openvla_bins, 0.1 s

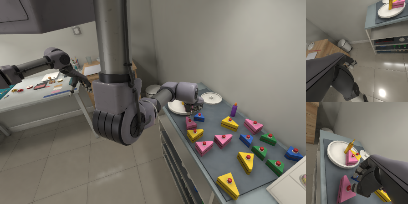R 190 57 744, 11 80 59, 48 -56 67, 16, tips 15 32 125, 22 63 125, 5 62 125, -11 40 66, -27 38 60. L -409 -55 825, -9 94 34, -52 25 -82, 96, tips 15 12 123, 26 -105 124, 5 -106 125, -16 -106 122, -40 -102 103. Base. Camera 604, -11 -81 -58

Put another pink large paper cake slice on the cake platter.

128 130 128 127 131 130 43 128 128 128 128 128 128 128 128 128 128 128 128 128 128 128 128 128 128 128 128 128 255 128 128 128 128 128 128 128 128 128 128 128 128 128 128 128 128 128 128
